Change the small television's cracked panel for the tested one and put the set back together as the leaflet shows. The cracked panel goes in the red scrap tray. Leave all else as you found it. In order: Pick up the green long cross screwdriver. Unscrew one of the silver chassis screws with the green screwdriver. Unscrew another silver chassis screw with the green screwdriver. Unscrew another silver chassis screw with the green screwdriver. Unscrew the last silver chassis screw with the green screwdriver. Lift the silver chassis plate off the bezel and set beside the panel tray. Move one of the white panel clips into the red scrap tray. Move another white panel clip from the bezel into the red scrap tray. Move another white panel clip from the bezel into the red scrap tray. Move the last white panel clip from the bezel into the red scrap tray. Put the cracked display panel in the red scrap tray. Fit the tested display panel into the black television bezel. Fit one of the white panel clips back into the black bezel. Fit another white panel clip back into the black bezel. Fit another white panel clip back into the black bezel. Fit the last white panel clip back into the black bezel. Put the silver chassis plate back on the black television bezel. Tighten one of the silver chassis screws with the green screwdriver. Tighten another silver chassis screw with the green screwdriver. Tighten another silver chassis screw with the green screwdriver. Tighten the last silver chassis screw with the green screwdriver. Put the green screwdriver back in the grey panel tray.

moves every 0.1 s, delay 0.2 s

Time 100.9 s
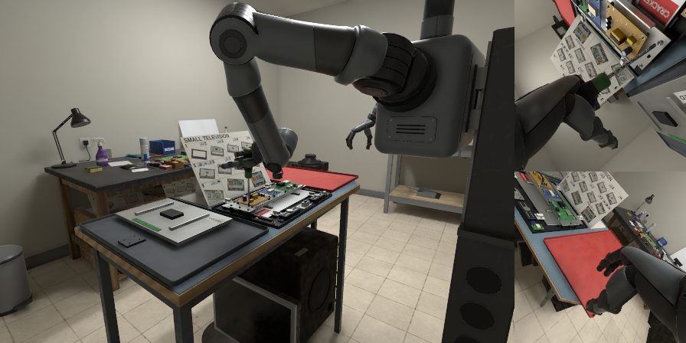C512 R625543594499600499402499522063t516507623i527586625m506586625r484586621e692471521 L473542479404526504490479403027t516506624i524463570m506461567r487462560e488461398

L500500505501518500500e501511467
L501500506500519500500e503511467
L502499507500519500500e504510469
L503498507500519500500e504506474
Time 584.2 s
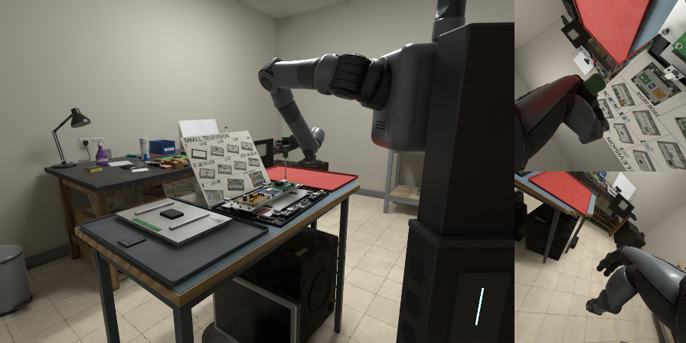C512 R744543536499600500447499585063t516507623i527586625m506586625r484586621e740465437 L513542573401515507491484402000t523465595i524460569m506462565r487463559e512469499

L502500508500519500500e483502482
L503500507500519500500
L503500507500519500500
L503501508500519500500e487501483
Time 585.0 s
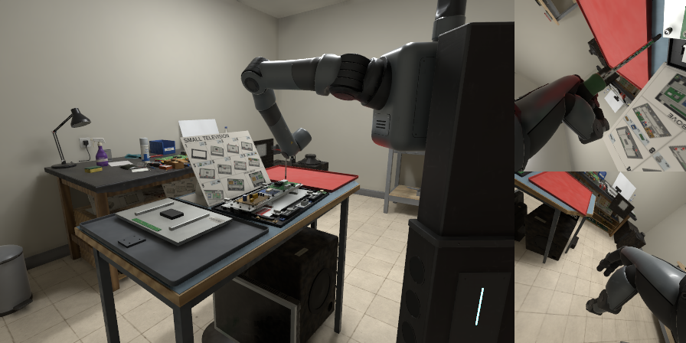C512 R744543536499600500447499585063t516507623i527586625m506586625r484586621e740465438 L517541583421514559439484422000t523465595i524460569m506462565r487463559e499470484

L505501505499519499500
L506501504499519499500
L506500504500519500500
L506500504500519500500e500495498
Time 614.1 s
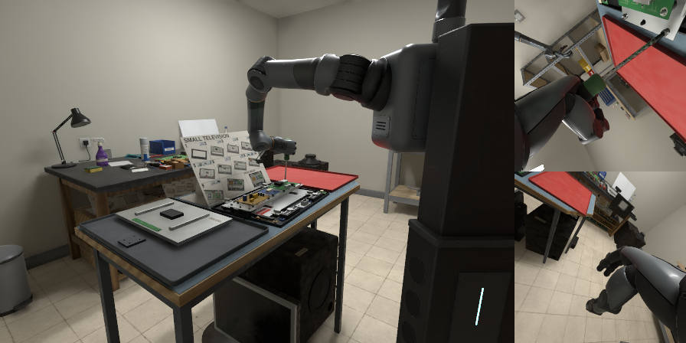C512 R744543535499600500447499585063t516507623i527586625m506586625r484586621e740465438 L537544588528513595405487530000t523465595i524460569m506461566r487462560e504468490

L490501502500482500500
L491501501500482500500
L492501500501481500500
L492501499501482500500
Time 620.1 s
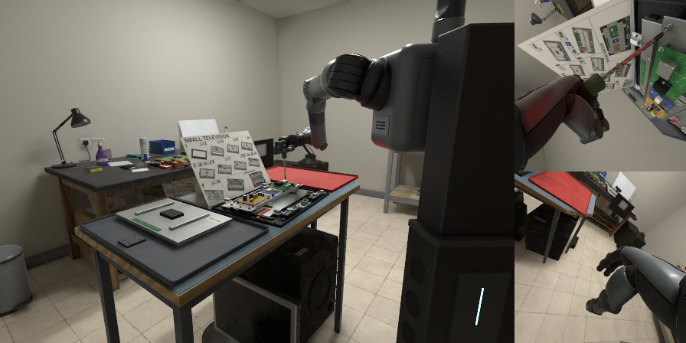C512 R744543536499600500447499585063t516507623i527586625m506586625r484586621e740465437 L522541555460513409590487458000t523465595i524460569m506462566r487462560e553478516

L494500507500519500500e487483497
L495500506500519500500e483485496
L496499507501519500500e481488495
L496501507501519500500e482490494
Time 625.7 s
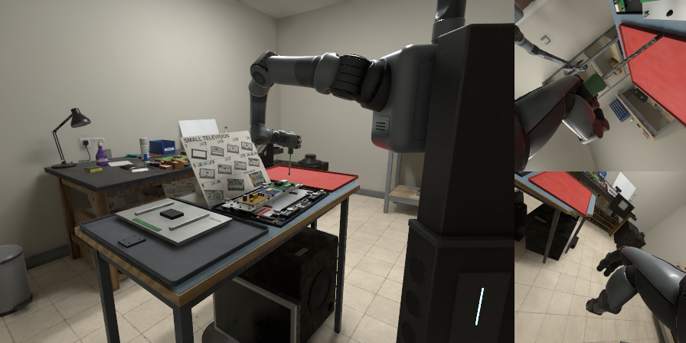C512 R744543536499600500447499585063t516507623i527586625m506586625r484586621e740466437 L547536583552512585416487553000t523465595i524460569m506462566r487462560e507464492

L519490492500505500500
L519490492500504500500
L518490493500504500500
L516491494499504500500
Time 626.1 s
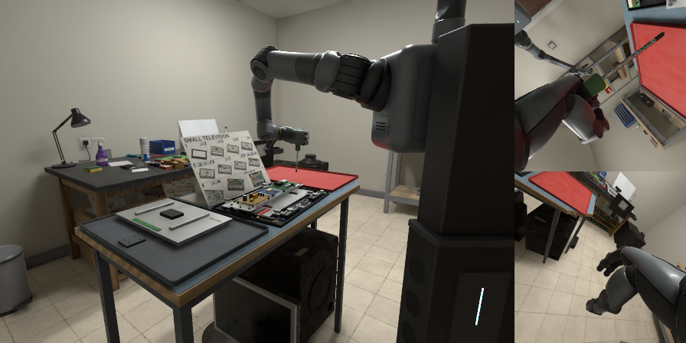C512 R744543536499600500447499585063t516507623i527586625m506586625r484586621e740466437 L555532579557512581420487559000t523465595i524460569m506462566r487462560e507460491

L512493496499503500500
L508494498500502500500
L504497499
L502499500500501500500
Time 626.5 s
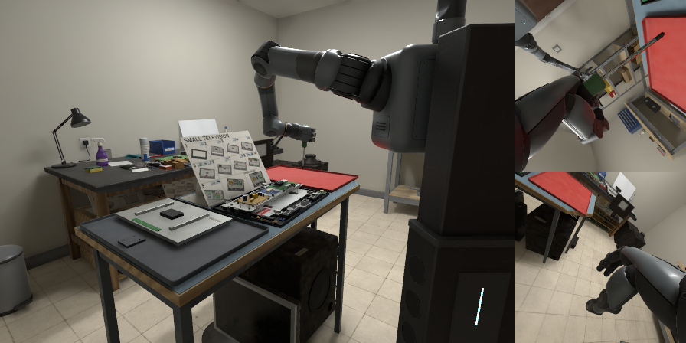C512 R744543536499600500447499585063t516507623i527586625m506586625r484586621e740466437 L562528577561512578423488563000t523465595i524460569m506462566r487462560e508457491

hold
hold
hold
B500500506
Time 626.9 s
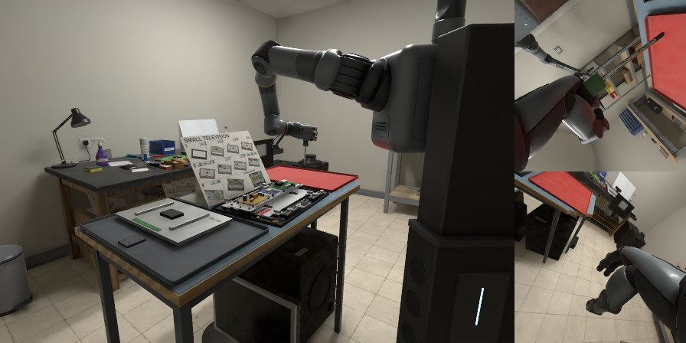C512 R744543536499600500447499585063t516507623i527586625m506586625r484586621e740466437 L564527577563512577424487564000t523465595i524460569m506462566r487462560e508457491

B500500517
B500500532
R498499501 L497500499 B500500544
R497499501 B500500554
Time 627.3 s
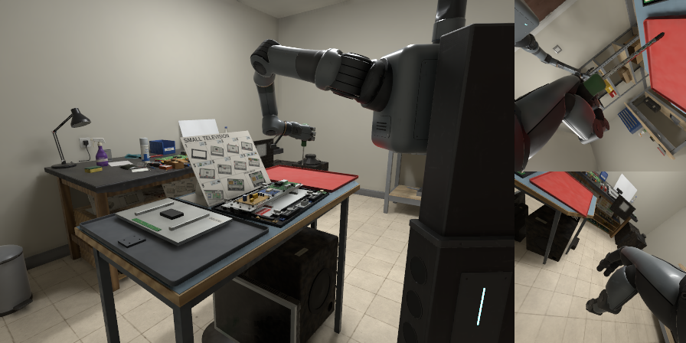C512 R741543539499600500444499583063t516507623i527586625m506586625r484586621e740466440 L559527575560512579422487561000t523465595i524460569m506462566r487462560e507457489

L497500499 B500500561
R499500500 B500500568
B500500573
B500500576
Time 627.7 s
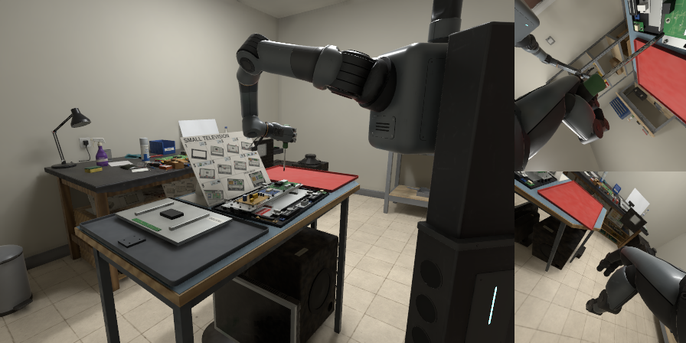C512 R718543560499600500431499572063t516507623i527586625m506586625r484586621e735466459 L533527563546512588413487547000t523465595i524460569m506462566r487462560e497457472

R499499500 B500500577
L499500499 B499500575
B499500572
B500500566
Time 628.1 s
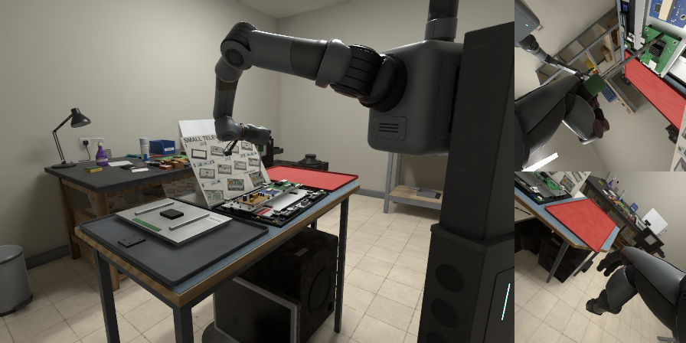C512 R684543580499600500416499555063t516507623i527586625m506586625r484586621e723465486 L503527541525512596404487526000t523465595i524460569m506462566r487462560e489457444

B500500559
L501500501 B500500549
R502500500 B500500539
R502500500 L501499501 B500500527
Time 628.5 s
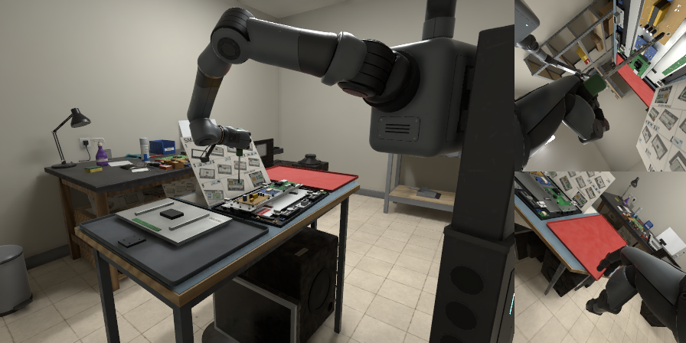C512 R651543590499600499407499538063t516507623i527586625m506586625r484586621e707465507 L481527517506512599401488507000t523465595i524460569m506462566r487462560e486457419

L502499501 B500500515
R501500500 L501499500 B500500492
B500500477
L501500501 B500500476
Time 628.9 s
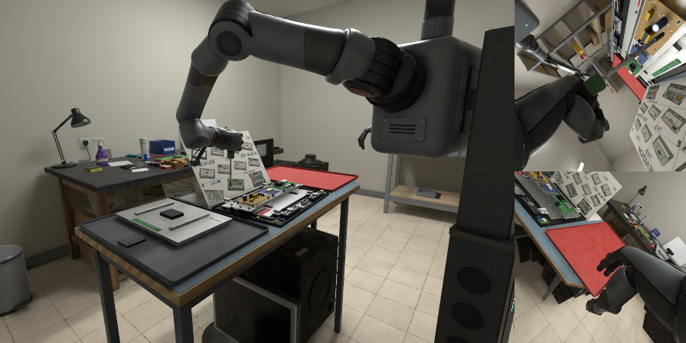C512 R639543593499600500405499531063t516507623i527586625m506586625r484586621e699465515 L475527508499512599401488500000t523465595i524460569m506462566r487462560e487457407

hold
L500500499
hold
hold
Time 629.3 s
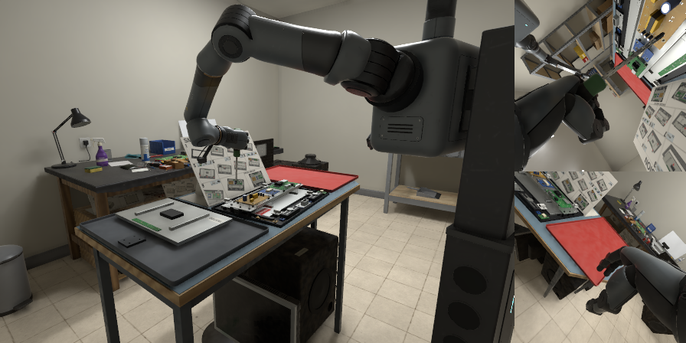C512 R649543592499600499407499536063t516507623i527586625m506586625r484586621e704466510 L480527516504512599401487506000t523465595i524460569m506462566r487462560e487457414

hold
hold
hold
hold
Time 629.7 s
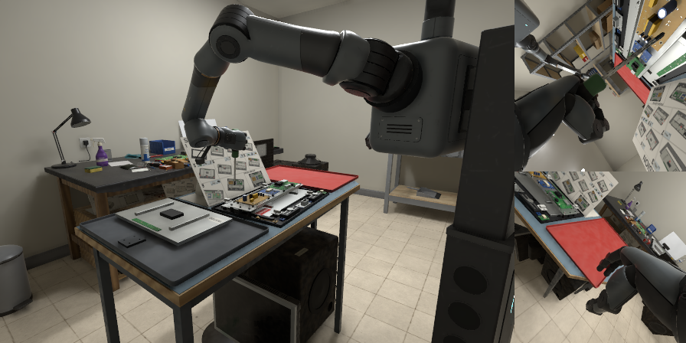C512 R647543591499600500407499535063t516507623i527586625m506586625r484586621e704466510 L479527514503512599401488505000t523465595i524460569m506462566r487462560e487457413

hold
hold
hold
hold
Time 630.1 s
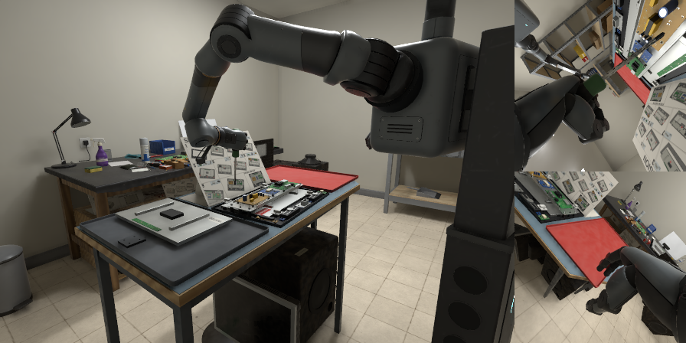C512 R648543591499600499407499535063t516507623i527586625m506586625r484586621e704466511 L479527515503512599401487505000t523465595i524460569m506462566r487462560e487457413

hold
hold
hold
hold
hold
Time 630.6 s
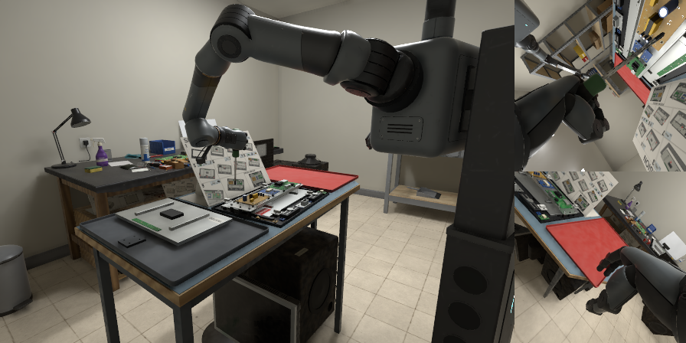C512 R648543591499600499407499536063t516507623i527586625m506586625r484586621e704466510 L479527515503512599401487505000t523465595i524460569m506462566r487462560e487457413

L501503498500503500500
L502507495500507500500
L501510494500510500500
L501512494500512500500
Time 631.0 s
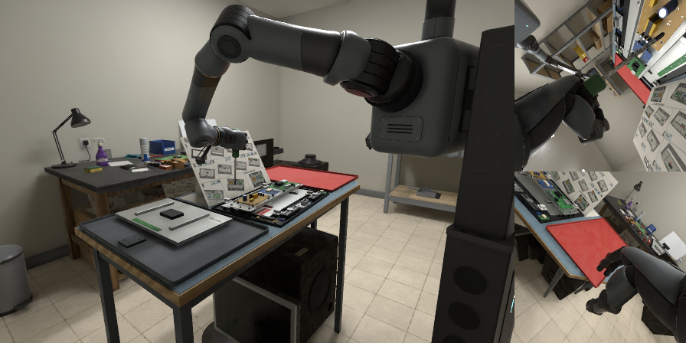C512 R648543591499600499407499536063t516507623i527586625m506586625r484586621e704466510 L479528514505512599401487507000t523465595i524460569m506462566r487462560e486457414

L503513493499513500500
L504513492499513500500
L504513492500513500500
L504514492500513500500
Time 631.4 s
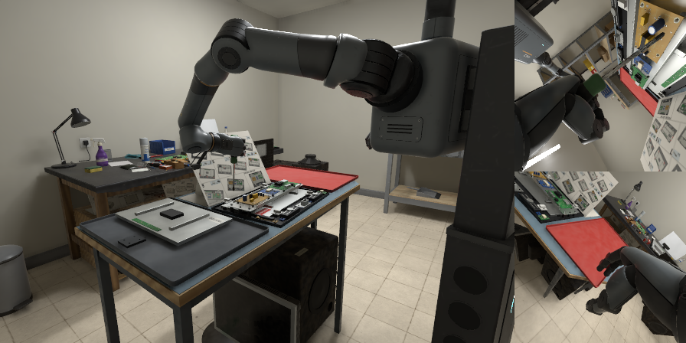C512 R648543591499600500407499536063t516507623i527586625m506586625r484586621e704466510 L481533511522512597404488524000t523465595i524460569m506462566r487462560e486462420

L503513492500512500500
L502512492500511500500
L502509494500509500500
L501505495500506500500
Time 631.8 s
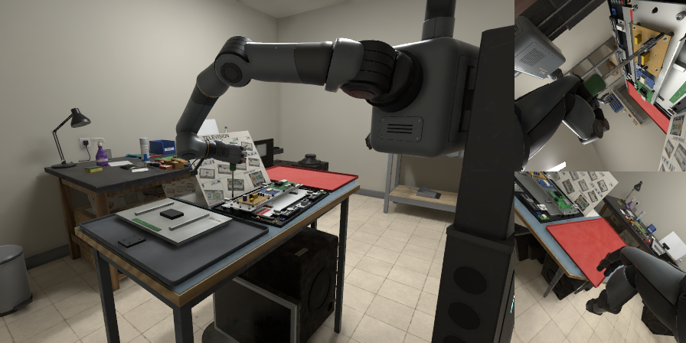C512 R648543591499600500407499536063t516507623i527586625m506586625r484586621e704466510 L483539508541512590410488542000t523465595i524460569m506462566r487462560e487470427

L500502497
hold
hold
L500502500499500501500
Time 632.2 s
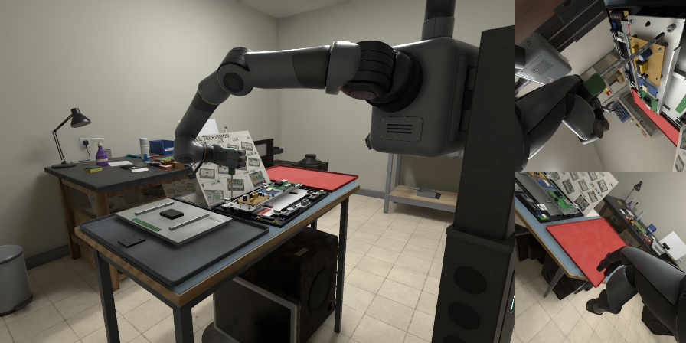C512 R648543591499600499407499536063t516507623i527586625m506586625r484586621e704466510 L484542505549512586415488551000t523465595i524460569m506462566r487462560e487474430

L500503501
L500504501
L500504500
L500504499
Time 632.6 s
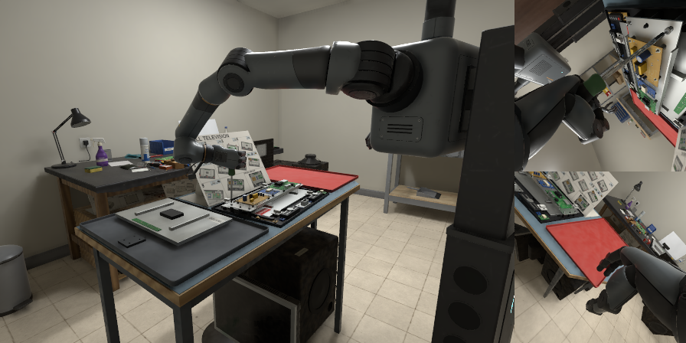C512 R648543591499600499407499536063t516507623i527586625m506586625r484586621e704466510 L484543506549513586415488551000t523465595i524460569m506462566r487462560e487474431

L500503500
L500502500
hold
hold
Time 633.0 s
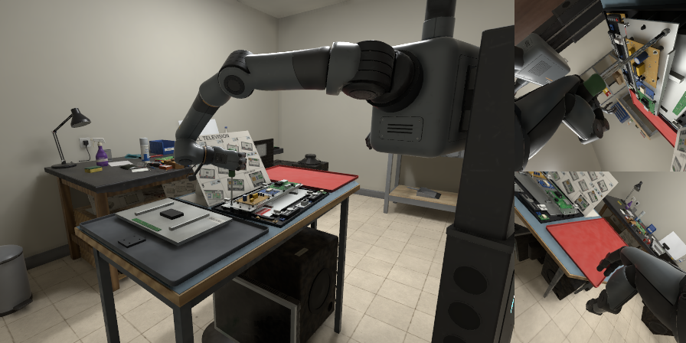C512 R648543591499600500407499536063t516507623i527586625m506586625r484586621e704466510 L484544506549513586415487551000t523465595i524460569m506462566r487462560e488475431

hold
L496501501500493500500
L494501503500485500500
L493500502501482499500
L492500502501481499500
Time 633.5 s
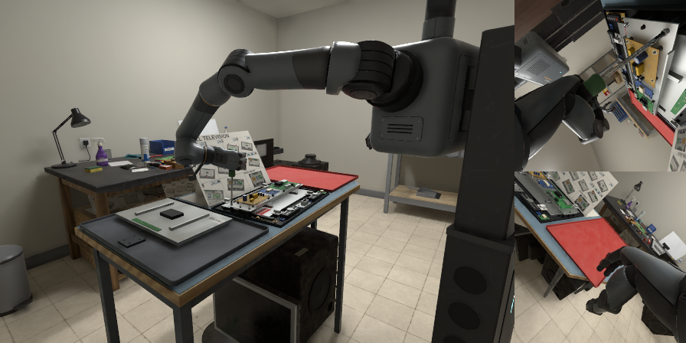C512 R648543591499600499407499536063t516507623i527586625m506586625r484586621e704466510 L483544506546514588413487547000t523465595i524460569m506462566r487462560e487474430

L491500502500481500500
L491500503500482500500
L491500503500482500500
L491500502500481500500
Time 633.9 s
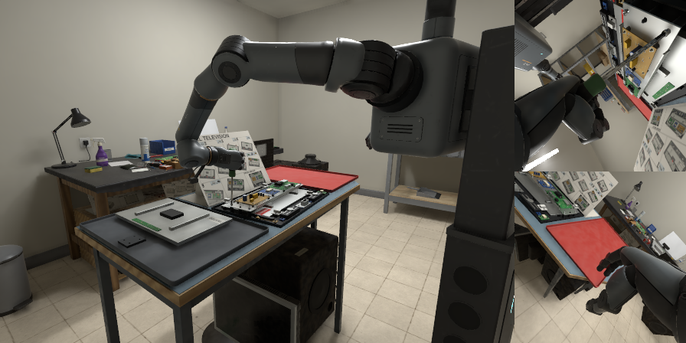C512 R648543591499600499407499536063t516507623i527586625m506586625r484586621e704466510 L479544508519513597403487521000t523465595i524460569m506462566r487462559e485469421

L492500500501481500500
L491501499500482500500
L491501499500482500500
L492501499500482500500
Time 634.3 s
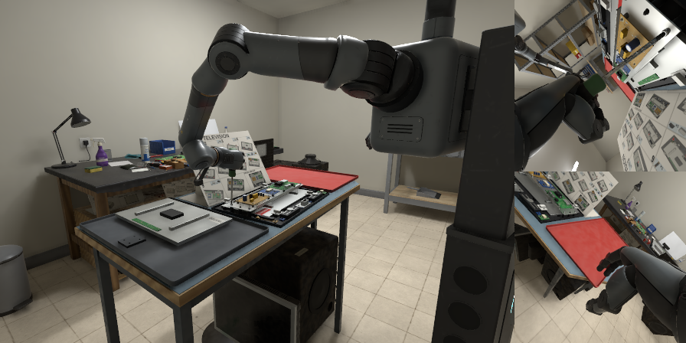C512 R648543591499600499407499536063t516507623i527586625m506586625r484586621e704466510 L474544509492513599401487493000t523465595i524460569m506462566r487462560e485465412

L492501498500482500500
L491500497501482500500
L491500496501482500500
L491500496501482500500
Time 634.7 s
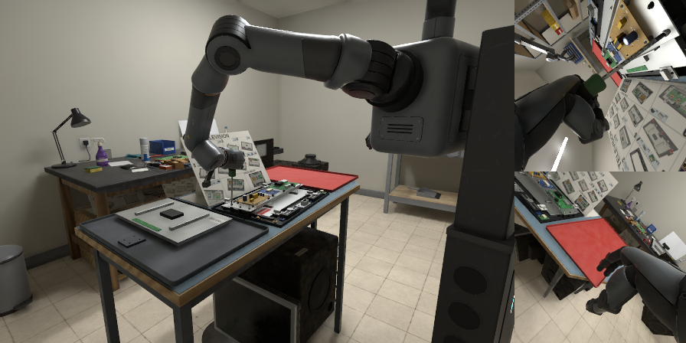C512 R648543591499600499407499536063t516507623i527586625m506586625r484586621e704466510 L469544508465514593407487467000t523465595i524460569m506462566r487462560e484464404

L492500496501482500500
L493500495500483500500
L496501497500489500500
hold
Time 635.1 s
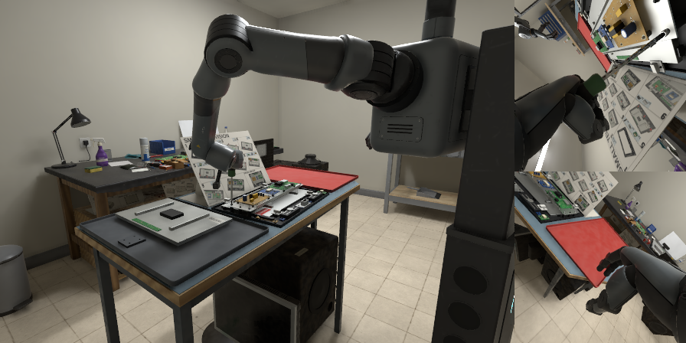C512 R648543591499600499407499536063t516507623i527586625m506586625r484586621e704466510 L464544506441513580419488442000t523465595i524460569m506462566r487462560e485467397

hold
hold
L497500497500492500500
L495499495501484500500
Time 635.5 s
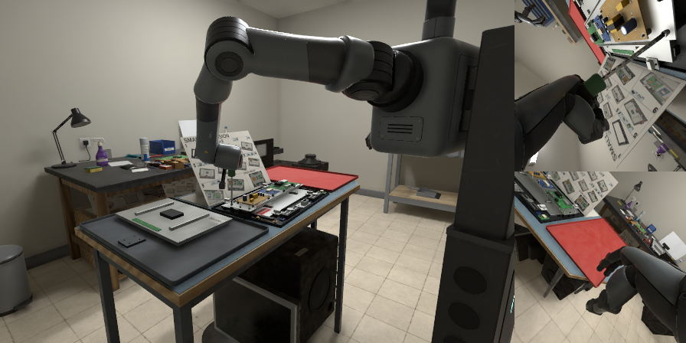C512 R648543591499600499407499536063t516507623i527586625m506586625r484586621e704466510 L463544505433513573425488435000t523465595i524460569m506462566r487462559e485468395

L494499494501482500500
L494500493500481500500e499506501
Re500500500 L495500493500480501500
L495500493500480501500
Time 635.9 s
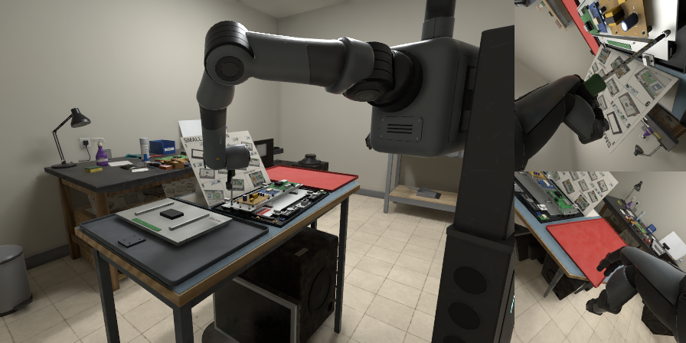C512 R648543591499600499407499536063t516507623i527586625m506586625r484586621e704466510 L461544503421514560439488422000t523465595i524460569m506462566r487462559e485471392

L495500492500481500500
L495500491501480500500
L496500491501480501500e498507515
Re500500500 L498500491500480501500e498505517
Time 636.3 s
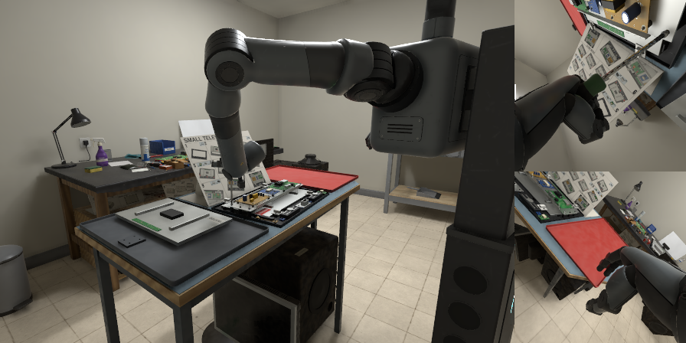C512 R648543591499600500407499536063t516507623i527586625m506586625r484586621e704466510 L458544498407514535463487408000t523465595i524460569m506462566r487462559e484473394

L498499492500480500500
L499500492500480501500
L499500491500481501500
L500500491500481500500
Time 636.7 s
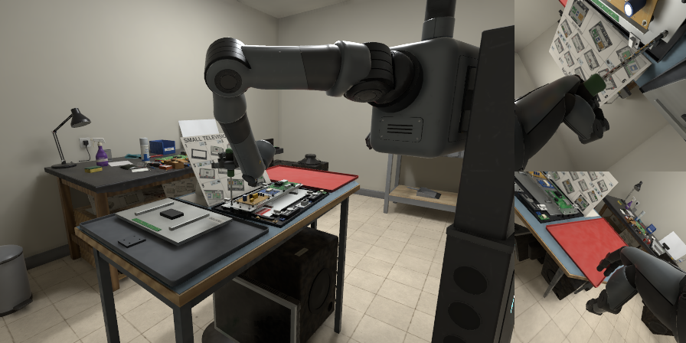C512 R648543591499600500407499536063t516507623i527586625m506586625r484586621e704466510 L456544493401514507492488401000t523465595i524460569m506462566r487462559e483476401

L500500491500480500500
L501500491500480501500
L502499492500480501500e502509522
Re500500500 L503499492500482501500
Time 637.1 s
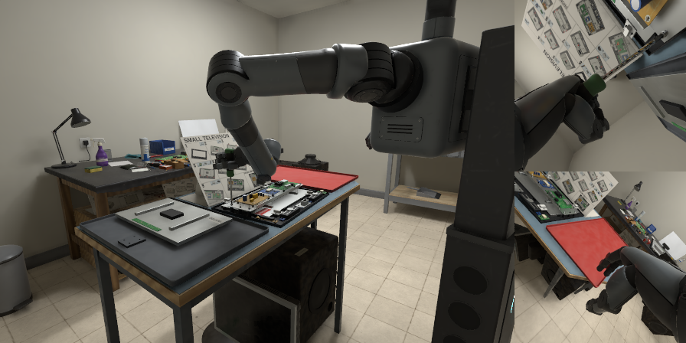C512 R648543591499600500407499536063t516507623i527586625m506586625r484586621e704466510 L456544488403514478520487403000t523465595i524460569m506462566r487462559e483481408

L502499495500488501500
hold
hold
hold
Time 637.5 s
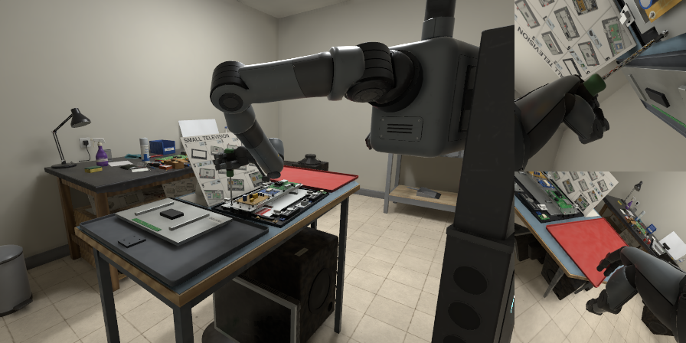C512 R648543591499600499407499536063t516507623i527586625m506586625r484586621e704466510 L457544484412514455543487411000t523465595i524460569m506462566r487462559e484485414

L500498501500501500500
L499497501500502500500
L499496501500502500500
L500494501500503500500
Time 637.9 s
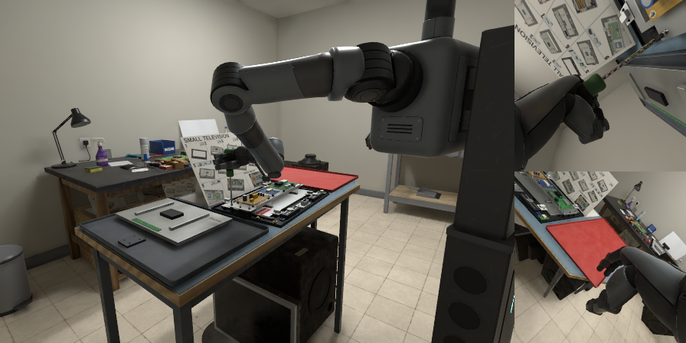C512 R648543591499600499407499536063t516507623i527586625m506586625r484586621e704466510 L457544484412513455543487411000t523465595i524460569m506462566r487462559e484485415

L500490501500503500500
L499488501500503500500
L498485500501504500500
L497481498501505500500
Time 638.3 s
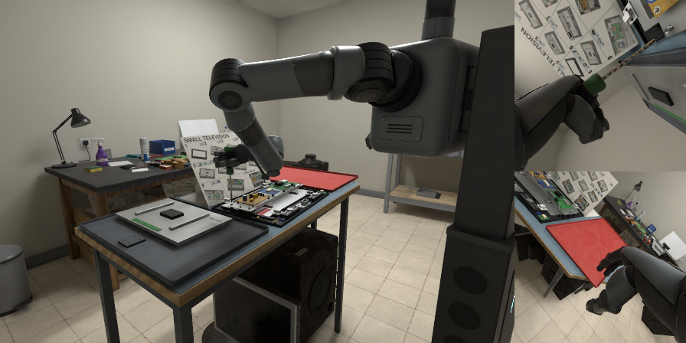C512 R648543591499600499407499536063t516507623i527586625m506586625r484586621e704466510 L457541485410513459540487409000t523465595i524460569m506462566r487462559e484483413

L496473496500508500500e500478478
L495466492500511500500e502472467
L493460487500513500500
L492459482500514500500
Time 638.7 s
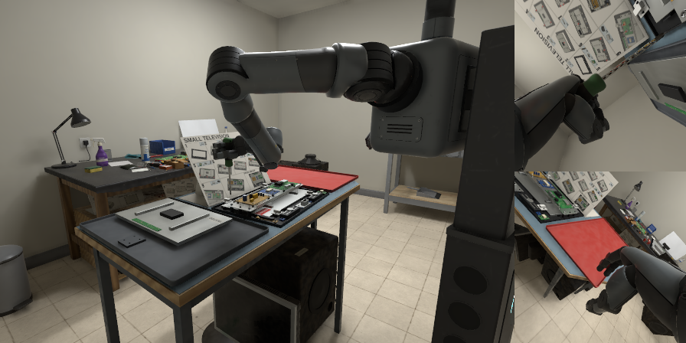C512 R648543591499600499407499536063t516507623i527586625m506586625r484586621e704466510 L456533485407513466532487406000t523465595i524460569m506462566r487462559e483476406

L491462479500514500500
L489466478500513500500
L488469478500513500500
L487471478500514500500
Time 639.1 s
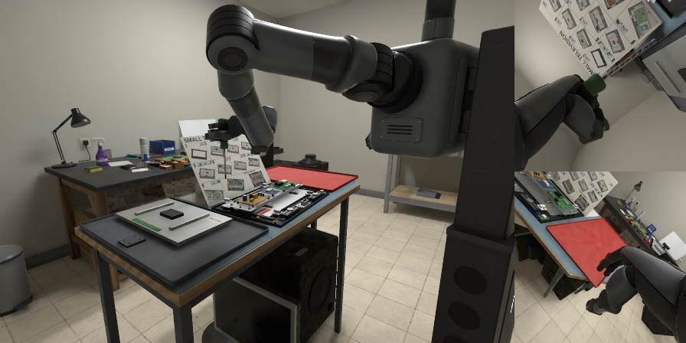C512 R648543591499600499407499536063t516507623i527586625m506586625r484586621e704466510 L452516478402513486512487402000t523465595i524460569m506462566r487462559e488465384

L487470478500514499500
L487469477500513499500
L487468477501513500500
L487468478501514500500
